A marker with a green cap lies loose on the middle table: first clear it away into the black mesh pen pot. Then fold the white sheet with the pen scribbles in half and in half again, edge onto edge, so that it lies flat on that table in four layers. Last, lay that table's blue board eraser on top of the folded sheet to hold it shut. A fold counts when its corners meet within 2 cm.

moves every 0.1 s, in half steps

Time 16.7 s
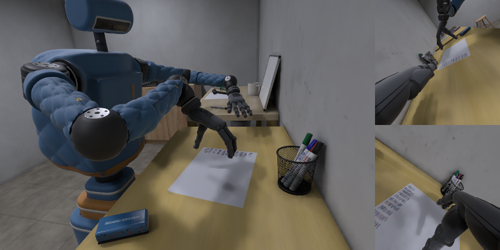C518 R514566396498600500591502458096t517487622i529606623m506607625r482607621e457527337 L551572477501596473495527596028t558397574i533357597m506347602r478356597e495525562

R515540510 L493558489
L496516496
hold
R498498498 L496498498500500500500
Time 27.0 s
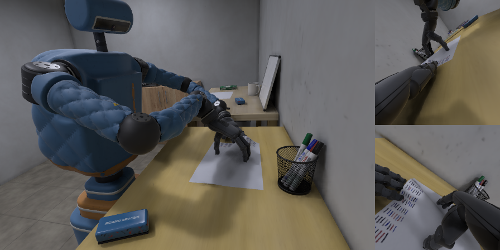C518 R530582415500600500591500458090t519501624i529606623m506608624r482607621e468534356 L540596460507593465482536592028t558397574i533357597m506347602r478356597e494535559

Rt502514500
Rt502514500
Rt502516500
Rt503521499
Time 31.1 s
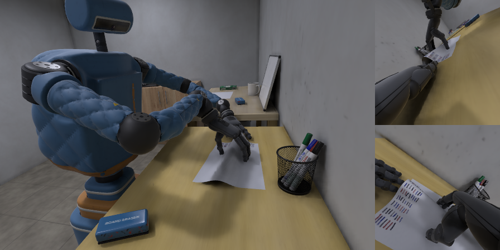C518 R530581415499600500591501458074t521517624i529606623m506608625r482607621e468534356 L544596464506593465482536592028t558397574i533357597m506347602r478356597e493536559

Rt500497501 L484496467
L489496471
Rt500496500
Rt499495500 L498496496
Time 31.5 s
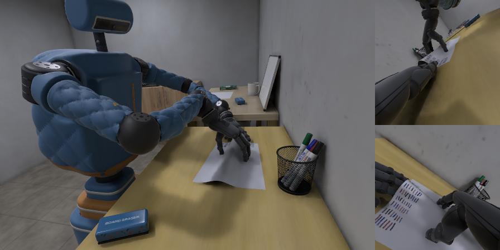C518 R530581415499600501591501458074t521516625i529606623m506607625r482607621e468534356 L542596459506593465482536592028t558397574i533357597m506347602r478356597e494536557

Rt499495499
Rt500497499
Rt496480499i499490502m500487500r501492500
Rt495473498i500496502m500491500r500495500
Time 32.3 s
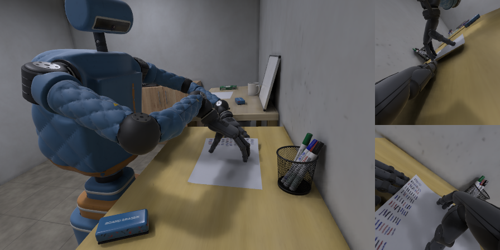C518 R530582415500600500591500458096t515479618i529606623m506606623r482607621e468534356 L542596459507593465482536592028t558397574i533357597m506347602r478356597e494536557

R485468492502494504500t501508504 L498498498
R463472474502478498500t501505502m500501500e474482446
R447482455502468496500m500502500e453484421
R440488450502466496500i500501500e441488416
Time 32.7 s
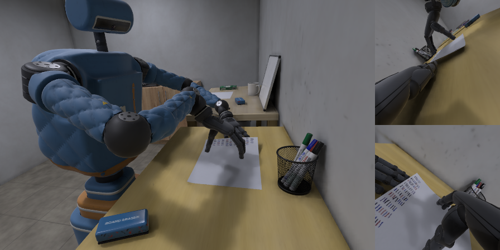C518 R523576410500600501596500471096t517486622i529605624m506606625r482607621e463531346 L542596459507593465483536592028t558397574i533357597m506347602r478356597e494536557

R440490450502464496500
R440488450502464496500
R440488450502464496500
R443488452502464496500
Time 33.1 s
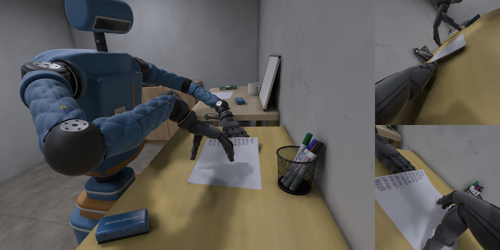C518 R510574398504600502600496499096t517487622i529606623m506607625r482607621e446528328 L542596458507593465482536592028t558397574i533357597m506347602r478356597e494536557

R445488452502466496500
R443490452502466496500
R441490452500464496500
R443488452500464496500
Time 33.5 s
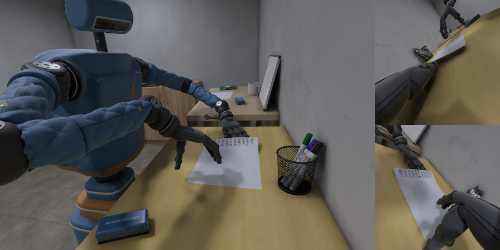C518 R497572388507600504596492527096t517487622i529606623m506607625r482607621e424522316 L542596458506593465482536592028t558397574i533357597m506347602r478356597e494536557

R443488454502464496500
R439490454501464494500
R439492454501466494500
R445492454502466496500
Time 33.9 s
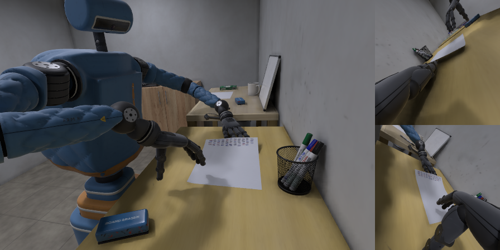C518 R486570379510599506586488549096t517487622i529606623m506607625r482607621e401513311 L542596458506593465482536592028t558397574i533357597m506347602r478356597e494536557

R458492460500472496500
R480494480500484498500
hold
hold
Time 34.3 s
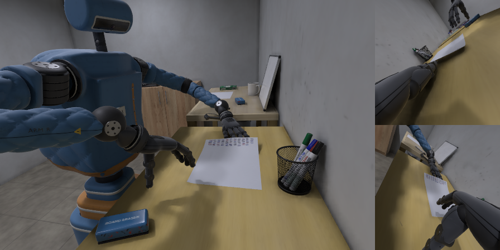C518 R479569372511599509577486563096t517487622i529606623m506607625r482607621e393509311 L542596458507593465482536592028t558397574i533357597m506347602r478356597e494536557

hold
hold
hold
R498498502
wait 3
R498498502t511507502i500504498m500502499
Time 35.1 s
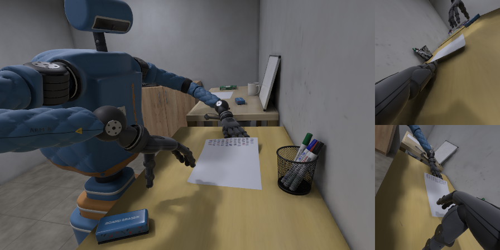C518 R479569372511599509577486563096t517487622i529606623m506607625r482607621e393509311 L542596458507593465482536592028t558397574i533357597m506347602r478356597e494536557

Rt541531500i502516492m500513497r500505498
Rt558561485i503525485m500526492r499515493
Rt545582464i503528478m500536484r498524488
Rt502584454m500526485r497525484
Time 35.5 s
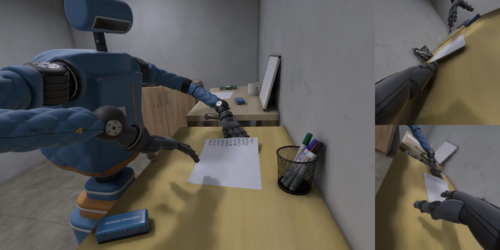C518 R479569372511599509577486563071t579546608i532632608m506635617r480623614e393509311 L542596458507593465482536592028t558397574i533357597m506347602r478356597e494536557

Rt483555468i501509491m500514489r498516488
Rt481525486i501505495m500509491r499509492
Rm500506494r499507493
R498500500t493505498i500501498
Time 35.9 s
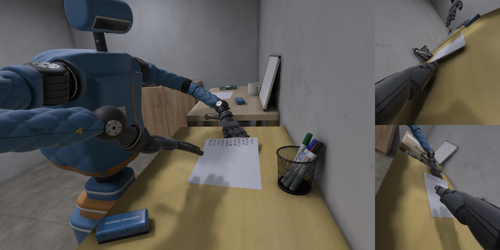C518 R479569372511599509577486563031t564600575i533643597m506652602r478642600e393509311 L542596458507593465482536592028t558397574i533357597m506347602r478356597e494536557

R498526502504500496500
R500558504509500489500
R500574504511500487500
R500576504509500487500
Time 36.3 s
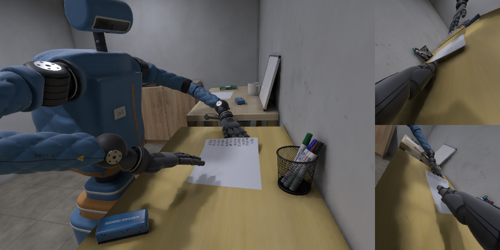C518 R480583373518597515575477561028t559603574i533642596m506653602r478644598e393512311 L542596458507593465482536592028t558397574i533357597m506347602r478356597e494536557

R501568506507500489500
R499558506505500493500
R498544504504500496500
R498532504
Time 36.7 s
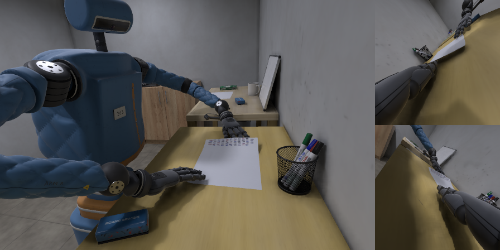C518 R480595374523596519574470560028t559603574i533642596m506653601r478644598e397518312 L542596458507593465482536592028t558397574i533357597m506347602r478356597e494536557

R498518502e514508500 L495498494
Re510502499 L493498487e509496491
L490498481e511494489
Rm500497503 L490496481e509496489
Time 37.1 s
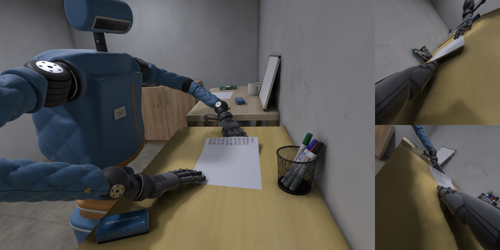C518 R480596374524595519574469560029t559603574i533643595m506655599r478645596e398518312 L540596455506593465482536592028t558397574i533357597m506347602r478356597e496535555

L488496481
Ri500499502m500496504r500498501 L488496481
L493498489
Rm500496505
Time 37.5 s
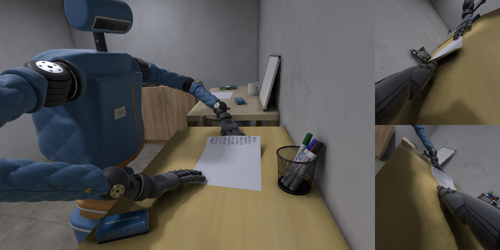C518 R480596374524595519574469560029t559603574i533643596m506654599r478644596e398519312 L539596452506593465483536592028t558397574i533357597m506347602r478356597e497535554

L498496500
R496502500m500496506
Rr500499502
Rm500495506
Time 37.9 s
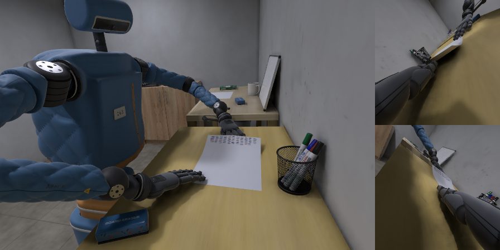C518 R480596374525595520574469560029t559603574i533643596m506654600r478644597e398518312 L539596452507593465483536592028t558397574i533357597m506347602r478356597e497534554

Ri500498502m500493507
Rm500493507 L500498502
Rm500495505 L500498504
Ri500499501m500495505
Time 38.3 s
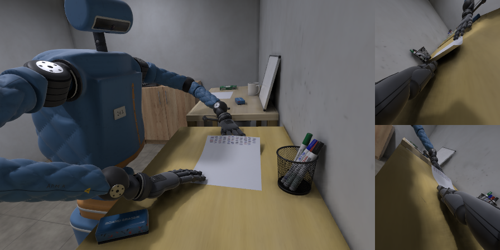C518 R480596374525595520573468560028t559603574i533642597m506654601r478644598e398519312 L539596452507593465482536592028t558397574i533357597m506347602r478356597e497535554

hold
hold
Ri500499501 L495462492504500502500
Rm500495506r500500501 L490428485508500501500
Ri500499500m500494506r500500501 L487420475512500501500e533426488
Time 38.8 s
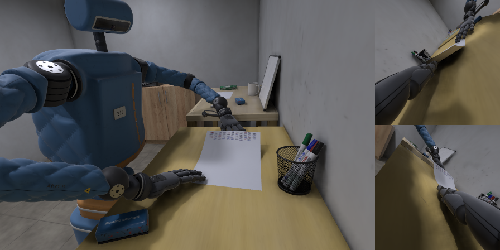C518 R480596374525595520574469560028t559603574i533642597m506654600r478644597e398518312 L538588451506594468482533593028t558397574i533357597m506347602r478356597e500528554

Rr500499500 L484426465512500503500
Rm500494507 L483432454512500503500
Ri500500501m500494507 L478442444512498503500
Ri500500501r500499500 L475454434512500503500
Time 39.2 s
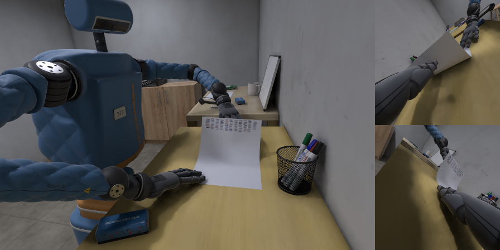C518 R480596374525595520573468560028t559603574i533642597m506653601r478644598e398519312 L535576443505597476482525595028t558397574i533357597m506347602r478356597e507516547

Ri500501500r500499500 L472464429512500503500
Rr500499499 L474478424514500502500e529478418
Rr500499499 L476492422514500502500e526482409
Rr500500498 L474506422514500502500e520492407
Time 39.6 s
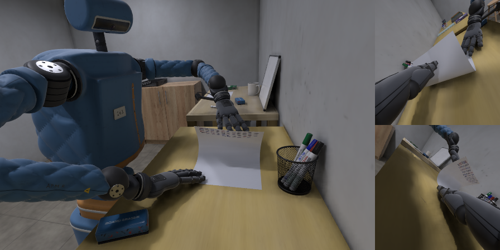C518 R480596374525595520573468560028t559603574i533643596m506653601r478643599e398518312 L529570425502599488481512597028t558397574i533357597m506347602r478356597e513511529

Rr500500497 L472520427514500502500e514502406
Rm500494506r500501496 L475530440514500502500
Rr500503493 L483538458512500503500
Rr500502497 L489544473512500503500
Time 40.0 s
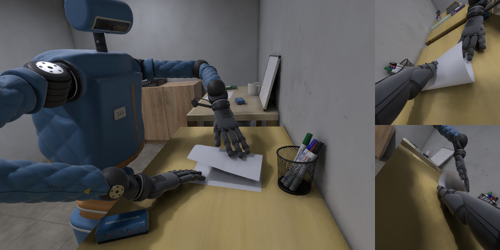C518 R480596374525595520573468560029t559603574i533643596m506654600r478644594e398519312 L525577411500600500481500598028t558397574i533357597m506347602r478356597e515512511

Rm500493508r500499502 L494542485510500501500
Rr500498505 L497524494506500499500
Rr500498504
Rm500492508r500500501
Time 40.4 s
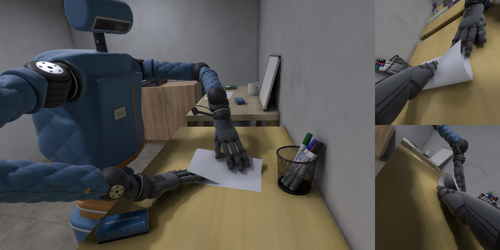C518 R480596374525595520573468560029t559603574i533643596m506654600r478644597e398519312 L524583409499600505481494598028t558397574i533357597m506347602r478356597e515515505

Rm500492508 L498496502498500500500
L498498500
Rm500492509 L498504496496500500500
L497510494494500499500
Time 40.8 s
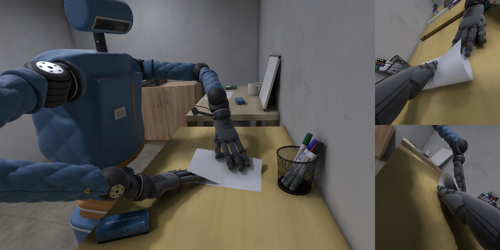C518 R480596374525595520573468560029t559603574i533643596m506654600r478645597e398519312 L524583409499600504481495598028t558397574i533357597m506347602r478356597e514516506

L497514494494500499500
L498516496492500499500
L500518498490500497500
Rm500492508 L500518500488500497500
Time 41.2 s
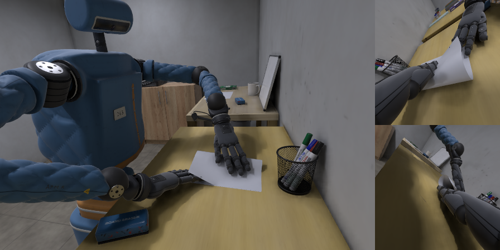C518 R480596374525595520573468560029t559603574i533643596m506653601r478645597e398519312 L524587407500600498481502598029t558397574i533357597m506347602r478356597e514520507

L498518500488500497500e495518511
L498516500488500497500e495518511
Rm500492508 L498518502488500497500e495524513
L498518500488500497500e495526511
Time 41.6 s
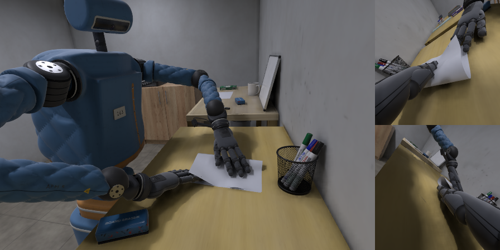C518 R480596374525595520573468560029t559603574i533643596m506653601r478645597e398519312 L524591406502599487481513597029t558397574i533357597m506345600r478356597e513524510

Rm500491509 L498512500m500502502
Lm500503503
Lm500504504
hold
R496502500m500491509 Lm500504505
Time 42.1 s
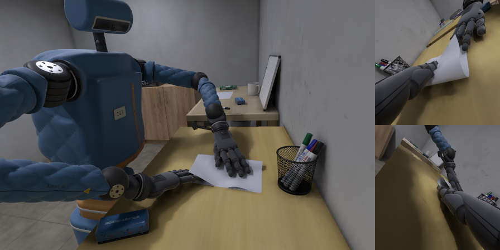C518 R480596374525595520573468560029t559603574i533643596m506653601r478645597e398519312 L524593406503599483481517597029t558397574i533357596m506345599r478355597e512527511

R496492500 Lm500505506r500501500
R494482499m500491509
R485484490 Lm500505506
R474490481m500496504 Lm500505506
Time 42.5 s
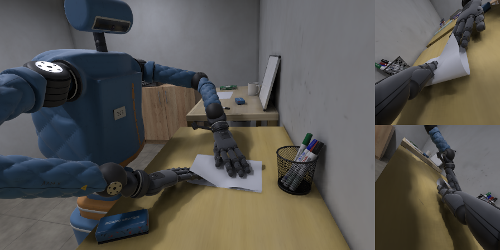C518 R479594373523595519574470560026t559603574i533643596m506647607r478645597e396516311 L524593405503598483481517597029t558397574i533357596m506346600r478356597e512527511

R469492477m500499502 Lm500506506
R467490475m500501500 Lm500506507
R465490476m500503497
R467488475m500505495 Lm500506507
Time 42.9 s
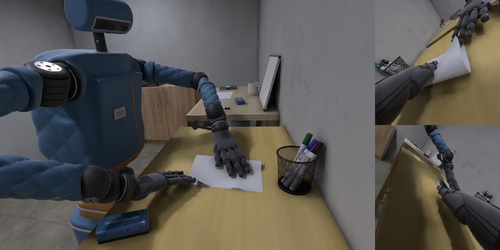C518 R473592368523596518574470560026t559603574i533643596m506647608r478645597e388511312 L524592405503598483481517597029t558397574i533357596m506346600r478356597e512527511

R482464486m500505494
R502436504
R522450522m500502497 Lm500506507
R538482536m500503496
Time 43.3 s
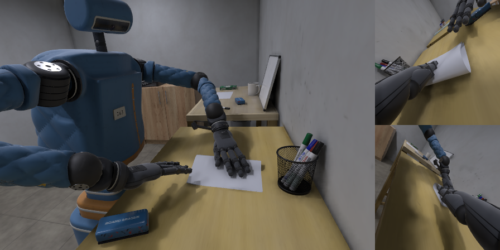C518 R472583367523596518574471560027t559603574i533643596m506650605r478645597e384508312 L524592405503598483481518597029t558397574i533357596m506346601r478356597e512527511

R547502547m500503496 Lm500507507
R548514549
R541522544
R523532528
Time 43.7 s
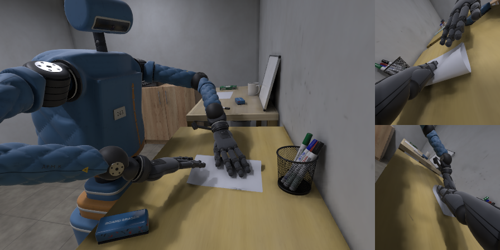C518 R481585376523596519574471561027t559603574i533643596m506650605r478645597e397516311 L524592405504598482482518597029t558397574i533357596m506347601r478356597e512527511

R505538512
R498542502
R500538502
R500520502
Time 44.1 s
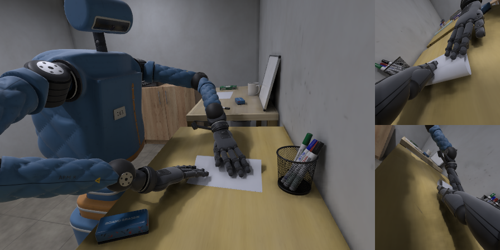C518 R483595378523595519574470561028t559603574i533643596m506652603r478645597e401522312 L524592405504598483481518597029t558397574i533357596m506347601r478356597e512527511

Rm500501499 Lm500507507
R498504500
Rm500500499
Rm500501498 Lm500507508
